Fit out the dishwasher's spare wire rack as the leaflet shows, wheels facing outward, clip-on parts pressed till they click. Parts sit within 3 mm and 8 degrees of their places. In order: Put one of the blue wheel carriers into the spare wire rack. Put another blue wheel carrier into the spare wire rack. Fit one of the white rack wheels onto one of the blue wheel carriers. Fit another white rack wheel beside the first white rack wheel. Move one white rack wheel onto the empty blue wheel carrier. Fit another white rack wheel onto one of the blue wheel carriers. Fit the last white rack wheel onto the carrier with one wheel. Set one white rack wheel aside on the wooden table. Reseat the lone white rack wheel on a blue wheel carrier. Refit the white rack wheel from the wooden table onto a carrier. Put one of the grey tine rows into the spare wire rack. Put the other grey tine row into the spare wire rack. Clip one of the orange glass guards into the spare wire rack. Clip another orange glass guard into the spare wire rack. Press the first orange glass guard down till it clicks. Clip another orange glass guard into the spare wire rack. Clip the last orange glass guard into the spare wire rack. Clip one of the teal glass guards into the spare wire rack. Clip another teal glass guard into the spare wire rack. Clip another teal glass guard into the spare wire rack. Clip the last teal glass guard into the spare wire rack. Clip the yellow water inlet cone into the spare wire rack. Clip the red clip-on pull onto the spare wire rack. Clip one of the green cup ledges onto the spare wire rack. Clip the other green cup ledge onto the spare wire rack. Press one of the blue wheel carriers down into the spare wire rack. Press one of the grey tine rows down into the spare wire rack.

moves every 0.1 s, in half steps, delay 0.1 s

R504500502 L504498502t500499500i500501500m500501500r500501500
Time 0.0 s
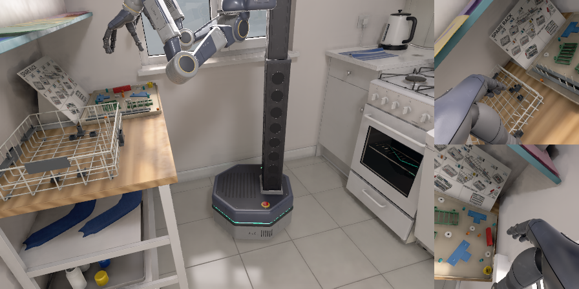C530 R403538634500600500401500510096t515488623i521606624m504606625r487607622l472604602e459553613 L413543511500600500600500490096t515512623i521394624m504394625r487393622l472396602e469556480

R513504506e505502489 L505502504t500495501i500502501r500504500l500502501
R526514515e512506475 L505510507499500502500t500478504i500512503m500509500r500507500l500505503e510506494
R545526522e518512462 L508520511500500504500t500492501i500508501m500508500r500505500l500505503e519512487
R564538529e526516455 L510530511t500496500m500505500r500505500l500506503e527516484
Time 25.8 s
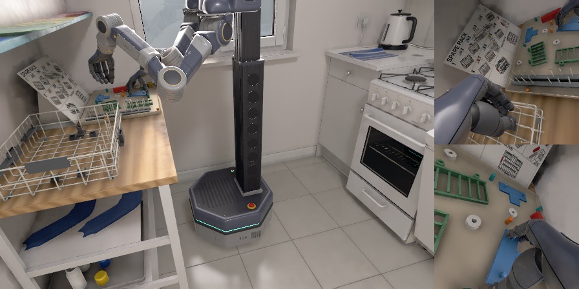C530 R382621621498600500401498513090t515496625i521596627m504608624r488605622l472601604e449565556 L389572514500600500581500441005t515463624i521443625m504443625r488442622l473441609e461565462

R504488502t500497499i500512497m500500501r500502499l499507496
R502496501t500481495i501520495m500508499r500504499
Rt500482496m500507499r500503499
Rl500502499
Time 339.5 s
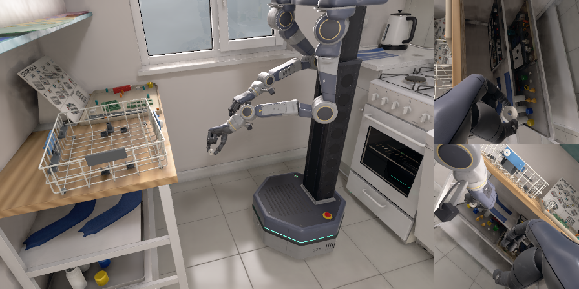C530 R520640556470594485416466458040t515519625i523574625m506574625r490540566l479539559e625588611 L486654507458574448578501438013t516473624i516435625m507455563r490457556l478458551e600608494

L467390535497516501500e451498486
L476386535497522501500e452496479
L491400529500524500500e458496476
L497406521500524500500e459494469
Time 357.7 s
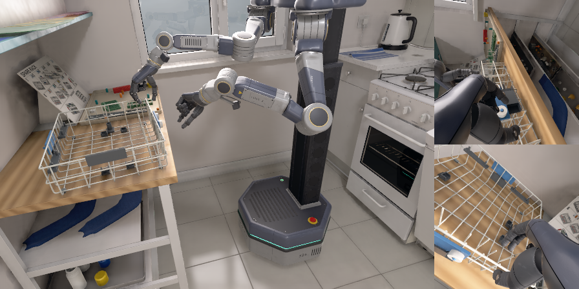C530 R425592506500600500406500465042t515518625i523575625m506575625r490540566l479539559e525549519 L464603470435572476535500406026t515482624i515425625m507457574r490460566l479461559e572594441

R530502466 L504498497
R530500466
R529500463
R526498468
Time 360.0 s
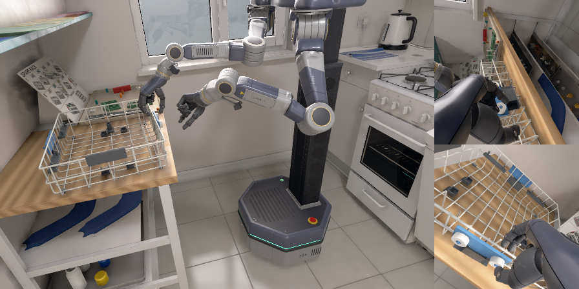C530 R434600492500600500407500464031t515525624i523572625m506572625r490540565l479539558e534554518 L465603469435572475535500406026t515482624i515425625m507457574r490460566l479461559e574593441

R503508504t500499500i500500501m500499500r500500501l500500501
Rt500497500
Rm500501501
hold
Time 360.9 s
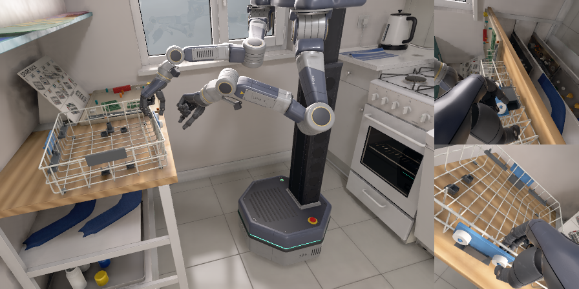C530 R434602492500600500407500464025t515526625i524565626m506567625r490540566l479539559e534555518 L465603469435572475535500406026t515482624i515425625m507457574r490460566l479461559e574593441

Rt500504500i500494500m500495500
Rt500505500i500493500m500495500
Rt499500500i500498499m500495500
Rm500497500
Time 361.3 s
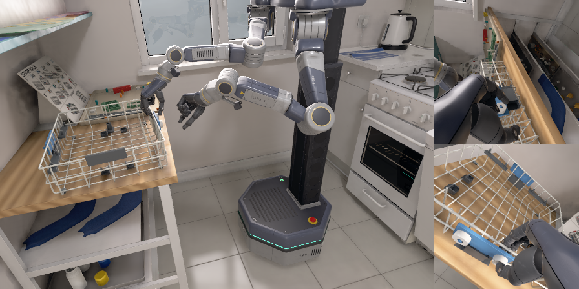C530 R434602492500600500407500464015t515530625i524560626m506561625r490540566l479539559e534555518 L465603469435572475535500406026t515482624i515425625m507457574r490460566l479461559e574593441

Rt500507498i499494498m500498499
Rt501514496i499492498m500497498r500500497l500500498
Rt502517495i498490498m500495497l501500497
Ri498490497m500494497r500500497
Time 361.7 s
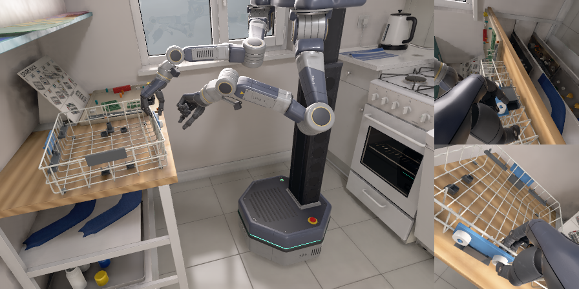C530 R434602492500600500406500465013t515531624i524559626m506559626r490540565l479539559e534555518 L465603469435572475535500406026t515482624i515425625m507457574r490460566l479461559e574593441

Rr500500497l501501498
Rt501514496l500500498
Rr500500497l500500498
Rr500500497l500500498
Rt502517494i497489496m499492496l500501498
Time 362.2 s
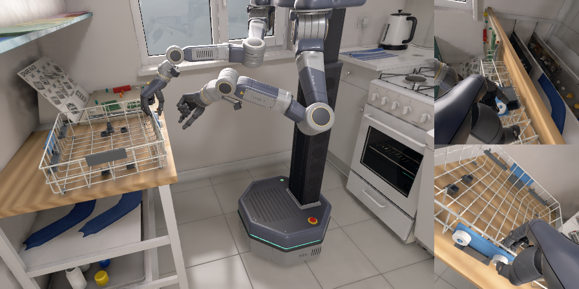C530 R434602492500600500406500465012t515532624i524559626m507559625r490540561l479539555e534555518 L465603469435572475535500406026t515482624i515425625m507457574r490460566l479461559e574593441

Rt503526490i497484494m499488494r500501498l500501498
Rt503527489i497483493r500501498l500501498
Rt503527489m499487494
Rr500501499l500501499
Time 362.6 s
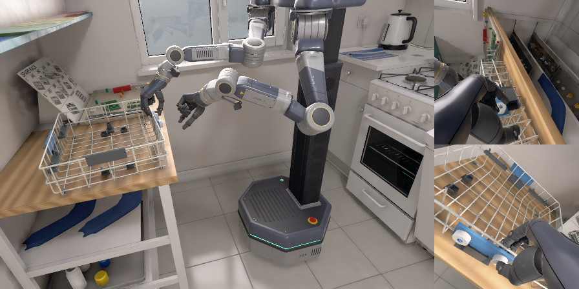C530 R434602492500600500406500465011t515532624i525558626m507559625r490541557l479541552e534555518 L465603469435572475535500406026t515482624i515425625m507457574r490460566l479461559e574593441

hold
R504498502
Rr499501499
hold
Rt504532485i495481492m499486492r500501499
Rt506539480i494478490m499482490
Rt506540479i493477489m499481489
hold
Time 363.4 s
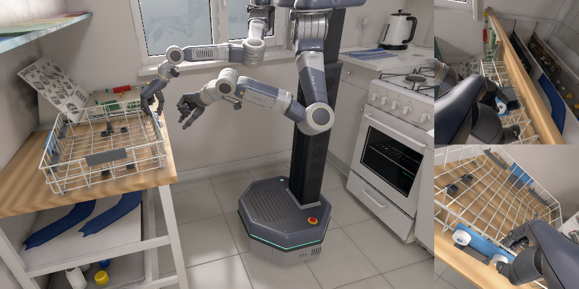C530 R434602492500600500406500465010t516533624i524558626m505559625r490543556l478542551e534555518 L465603469435572475535500406026t515482624i515425625m507457574r490460566l479461559e574593441

Ri495476489
hold
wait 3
Rt503522492i498487495m502490495
Rt501500500i500499500m500499500
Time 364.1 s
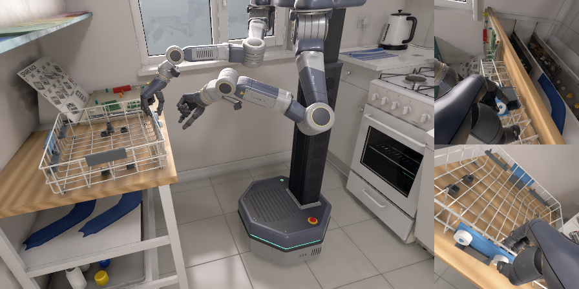C530 R434602492500600500407500464010t515533624i523558626m502558625r490543556l478542551e534555518 L465603468435572475535500406026t515482624i515425625m507457574r490460566l479461559e574593441

Rt500499500i500501500m500501500
Rt500498500i500503500m499502500
Rt500498500i500503500m499504500
Rt500494500i500509500m500508500r500499502l500499501
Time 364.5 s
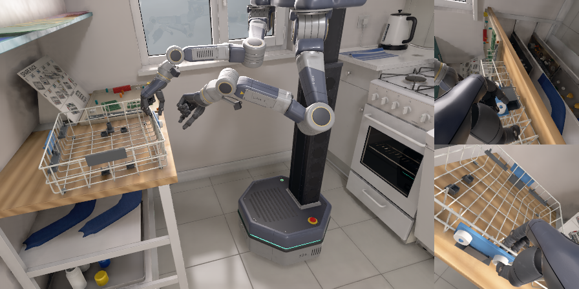C530 R434602492500600500407500464016t514530624i523561626m502561625r490543556l478542551e534555518 L465603469435572475535500406026t515482624i515425625m507457574r490460566l479461559e574593441

Rt500488500i500516499m502514500r500497503l500498504
Rt501491500i500517498m503510500r500498506l500499503
Ri500508499m503506500r500499504l501499505
Ri501500500m502501500
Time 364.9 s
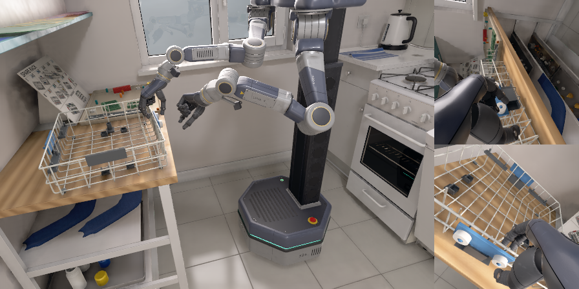C530 R434602492500600500407500465040t515520624i523577625m504574625r490540561l478540554e534555518 L465603469435572475535500406026t515482624i515425625m507457574r490460566l479461559e574593441

Ri501496501r500500502l501499504
Rm501500500r500500502l500500502
R501492503t500510500i500494500m501492500r500500504l500500502
R501478503t500512500i500487500m501488500
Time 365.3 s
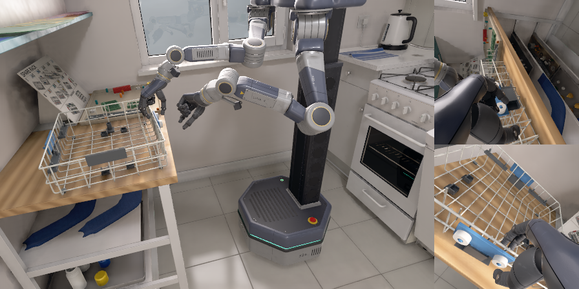C530 R434602492500600500407500464039t515519624i524574626m506574625r490540564l479539559e534555518 L465603469435572475535500406026t515482624i515425625m507457574r490460566l479461559e574593441

R498464508t500509500i500490500m500491500
R497456512t500499500i500498500m500501500
R488460525t500492500i499506499m500506499
R476476542t500490500i500509500m500509500e472482502
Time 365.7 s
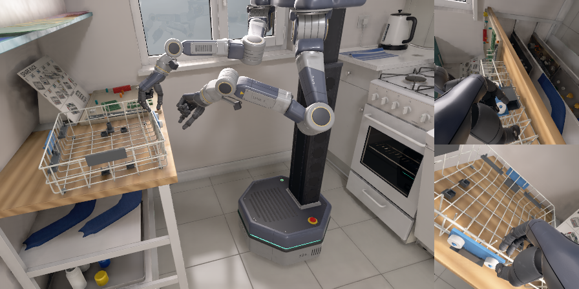C530 R433595494500600500407500464023t515528624i524566626m506566625r490540566l479539560e533552517 L465603468435572475535500406026t515482624i515425625m507457574r490460566l479461559e574593441

R466490552i500507500e466486506 L497500510
R465496554e464492509 L490500520
R466494552 L482500533
R466492552 L473502547
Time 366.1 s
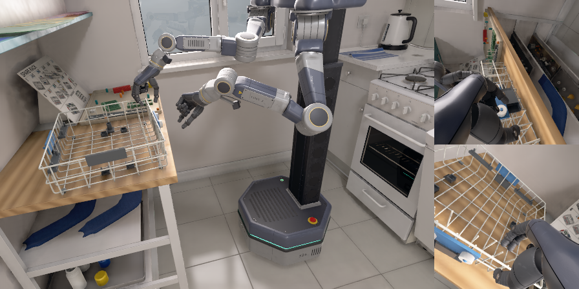C530 R426593505500600500406500465039t515519624i524574626m506574626r490540566l479539560e527549518 L463603471435572475535500406026t515482624i515425625m507457574r490460566l479461559e572593440

R465490554 L469502554
R462490555 L470502559
R468492549 L468502558
R477496538e471490515 L466502557
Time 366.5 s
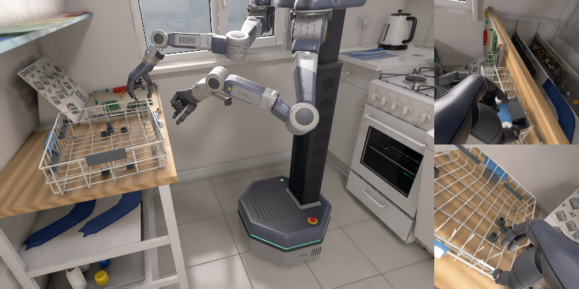C530 R418591516500600500407500464040t515519624i524574626m506574626r490540566l479539560e519548522 L456604483435572475535500407026t515482624i515425625m507457574r490460566l479461559e563593442

R487496523 L465502554
R495498511 L464502547
L464502538
L467498526
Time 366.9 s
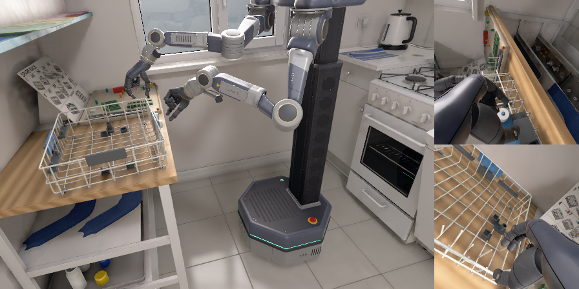C530 R415591520500600500407500464040t515519624i524574626m506574626r490540566l479539560e515547524 L448605493435572475536500407026t515482624i515425625m507457574r490460566l479461559e553591444

R504498502 L477496516
hold
hold
hold
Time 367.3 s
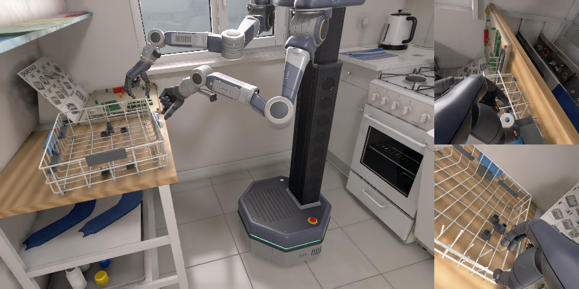C530 R415591520500600500407500465040t515519624i524574626m506574626r490540566l479539560e515547524 L443605496435572475536500407026t515482624i515425625m507457574r490460566l479461559e547589445

hold
L497500501
L493500501
L487498498
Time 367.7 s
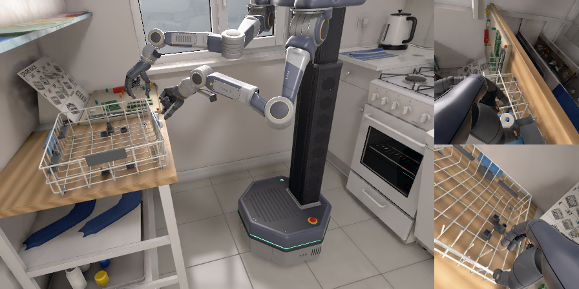C530 R415591520500600500407500464040t515519624i524574626m506574626r490540566l479539560e515547524 L443605496435572475536500407026t515482624i515425625m507457574r490460566l479461559e547589445

L487496496
L485498495
L485498495
L487498496
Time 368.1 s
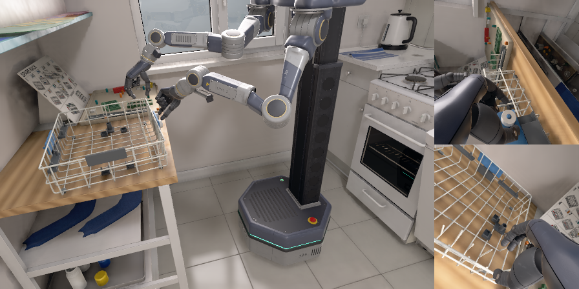C530 R415591520500600500407500464040t515519624i524574626m506574626r490540566l479539560e515547524 L439605495435572475535500406026t515482624i515425625m507457574r490460566l479461559e544587445

L492498498
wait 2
L502498501
hold
Lt500497501i500504500
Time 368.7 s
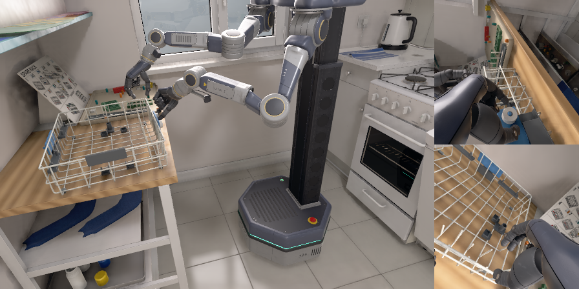C530 R415591520500600500407500465040t515519624i524574626m506574626r490540566l479539560e515547524 L438605494435572475535500406026t515482624i515425625m507457574r490460566l479461559e543586445

Lt500489500i500512500
Lt500489500i500512500
Lt500498500i500502500
Lt500497499i501504498m500500498r500500498l500500499
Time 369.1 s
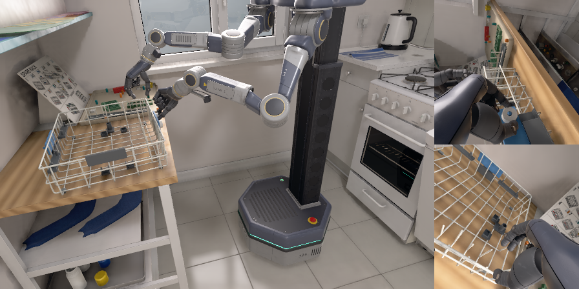C530 R415591520500600500407500465040t515519624i524574626m506574626r490540566l479539560e515547524 L438605494435572475535500406013t515474624i515434626m507457574r490460566l479461559e543586445

Lm500500497r500500497l500500498
Lt500495499i500505499m500500497l501500497
Li500504500m500500497r500500497
Lm500500497l500499498
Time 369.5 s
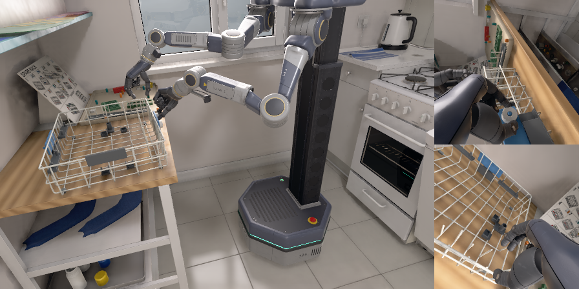C530 R415591520500600500407500464040t515519624i524574626m506574626r490540566l479539560e515547524 L438605494435572475535500406013t515474624i515435625m507457571r490460563l479461557e543586445

Lr500499498
L501498503l500499499
hold
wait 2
L504498502
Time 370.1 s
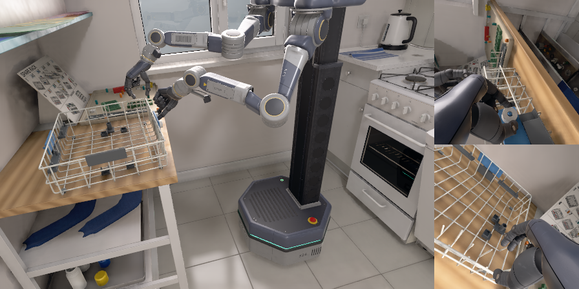C530 R415591520500600500407500464040t515519624i524574626m506574626r490540566l479539560e515547524 L437605494435572475535500406013t515474624i515435625m507457569r490459561l479460555e543586445

L505498503
L507498503
L507500503
hold
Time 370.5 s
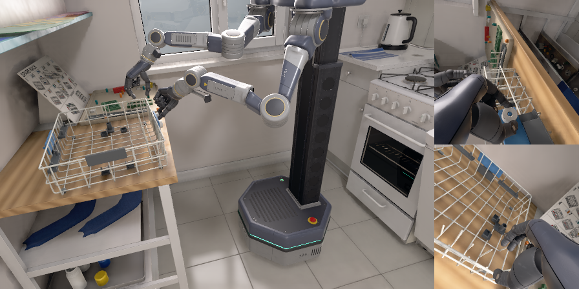C530 R415591520500600500407500464040t515519624i524574626m506574626r490540566l479539560e515547524 L438604494435572475535500406013t515474624i515435626m507457569r490459561l479460555e543586445

hold
hold
Lt500498500i500502500
Lt501500500i500501500
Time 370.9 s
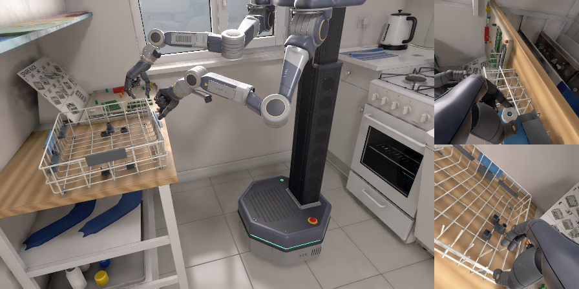C530 R415591520500600500407500465040t515519624i524574626m506574626r490540566l479539560e515547524 L438605494435572475535500406013t515474624i515435626m507457569r490459561l479460555e543587445

Lt500502500i500499500
Lt500503500i500497500
Lt500503500i500496500
Li500495500m500500501r500500501
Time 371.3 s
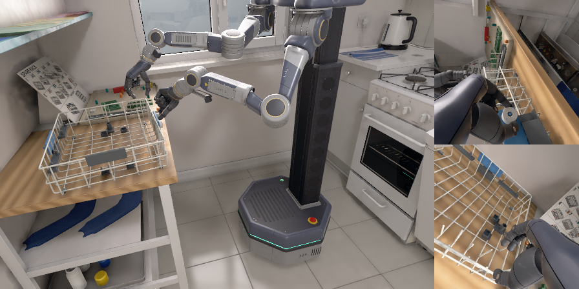C530 R415591520500600500407500464040t515519624i524574626m506574626r490540566l479539560e515547524 L438605494435572475535500406017t515476624i515433626m507457569r490459561l479460555e543587445

Lt500501500i500497500m500500502r500500502l500500502
Lm500501503r500501503l500501503
Lm500501503r500501503
L501498503m500500502r500500502l500501502
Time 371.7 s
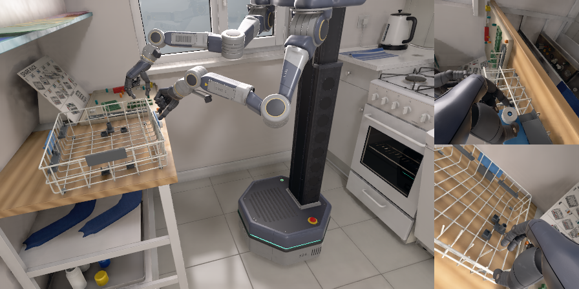C530 R415591520500600500407500464040t515519624i524574626m506574626r490540566l479539560e515547524 L438605494435572475535500406019t515477624i515429626m507458572r490460564l478461558e543587445

L499498502m499499502r500500502
L497500501
Lm500499502l501500501
hold
Lt500496500i500506499
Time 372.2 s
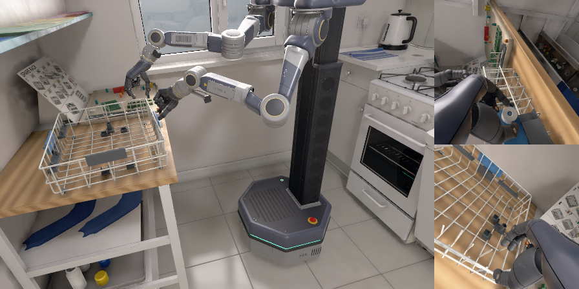C530 R415591520500600500407500465040t515519624i524574626m506574626r490540566l479539560e515547524 L438605494435572475535500406020t515478624i515429626m506457574r490460566l479461559e543586445

Lt500495500i500507500
Lt500495500i500506500
Lt500496500i500505500
Lt500498499i500504499
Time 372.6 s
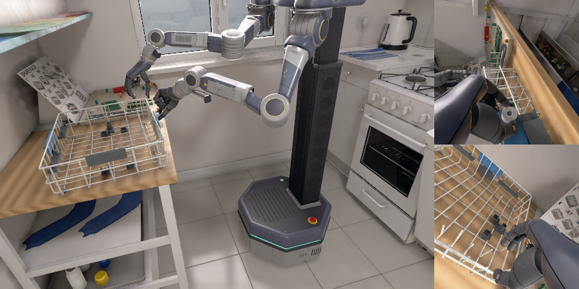C530 R415591520500600500407500464040t515519624i524574626m506574626r490540566l479539560e515547524 L438605494435572475535500406014t515474625i515434626m507456574r490460566l479461560e543586445

Lt500493498i501508497m500500498r500500498l500499498
Lt501488497i502512496m500500497r500500497l500500497
Lt501487497m500500497r500500497
Lt501487497i502511497m500500497r500500497l501500497
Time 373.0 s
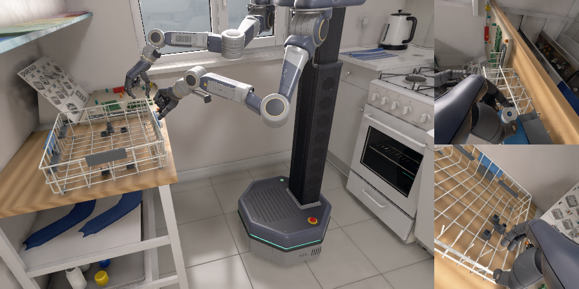C530 R415591520500600500407500464040t515519624i524574626m506574626r490540566l479539560e515547524 L438605494435572475535500406012t515473624i515436625m507456572r490460564l479461557e543586445

Lm500500497r500500497
Lm500500497r500500497l501499498
Lm500500497r500500497l500500498
hold
Lm500500497r500499497l500500498
hold
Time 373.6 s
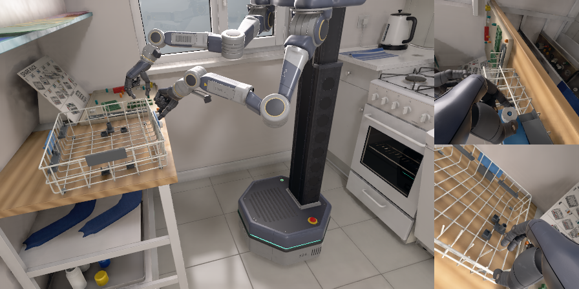C530 R415591520500600500407500465040t515519624i524574626m506574626r490540566l479539560e515547524 L438605494435572475535500406012t515473624i516436625m507456567r490460559l479460553e543586445

Lm500500497l500499499
hold
Rt500502500i500499500m500499500 Lt502487497m500499498r500499499l500499499
R507502499t500501500i500498500 L505498503
R513506495t500504500i500496500m500496500 L509498504
R522510491t500510498i499495499m500495498r500500499l500500499 L514498507r499499499l500499499
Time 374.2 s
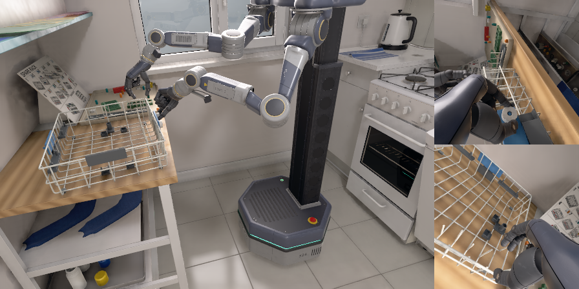C530 R415591519500600500407500464038t515520624i524574626m506574626r490540566l479539560e515547523 L438605494435572475535500406012t515473624i516436625m507455563r490458557l478459551e543586445

R527512491t500503500i500496500m500497500r499500500l500499500 L519498507
R528512487t500504499i500497499m500497499l501500500 L519498507
R527512486t501514496i499492498m500492498r500501498l500500498 L519500507
R518520491t500501500i500499500m500499500r501500500l500501500 L518500509
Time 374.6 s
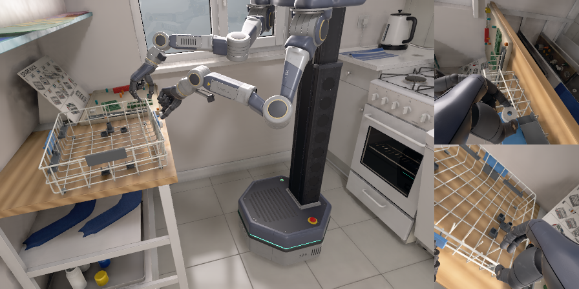C530 R420593517500600500407500465027t515526624i524568625m506569625r490540566l479539559e520549521 L441605495435572475535500406013t516473624i516436625m507455563r490458556l478458551e545588445

R508526497t501512497i499494499m500495499r500500499l500500499 L516500508e502504496
R504522502t499493503i501502502m500502502r500500501l500500501e499506502 L512498508
R501516503t500505499i500498499m500496499r500500499l501500500e497502501 L509498504
R501508503t499491502i501503501m500503501r500500501l500500501
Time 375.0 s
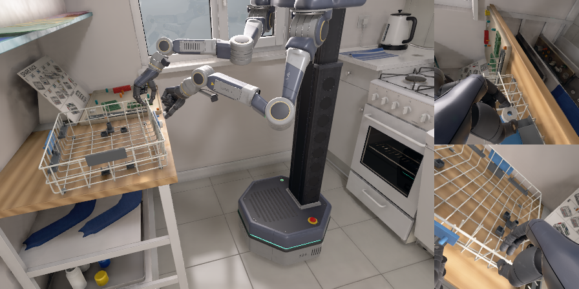C530 R423598515500600500407500464013t516535622i523563624m506564624r490540565l479539559e523552521 L444605496435572475535500406013t516473624i516436625m507455563r490458556l478458551e547589445

hold
Ri500503501
hold
Rt500504500i500496500m500496500
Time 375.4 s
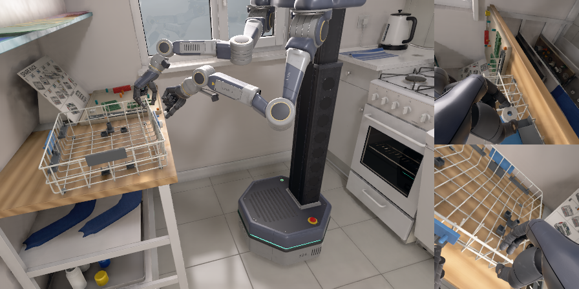C530 R422600515500600500407500464024t515527624i524566625m506567625r490540566l478539559e523552521 L445605496435572475535500407013t516473624i516436625m507455563r490458556l478458551e547590445

hold
Ri500495500m500495500
Rt500503500i500495500m500496500
Rt500503500i500495500m500496500
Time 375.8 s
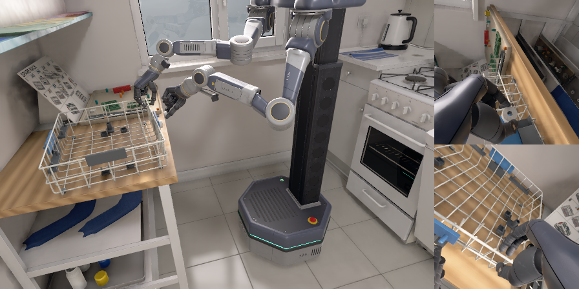C530 R422600515500600500407500464016t515531624i524562625m506563625r490540566l478539559e523552521 L445605496435572475535500406013t516473624i516436625m507455563r490458556l478458551e547590445

Rt500503500i500495500m500495500
Rt500503500i500495500m500495500
Rt500503500i500495500m500495500
Rt500503500i500494500m500495500
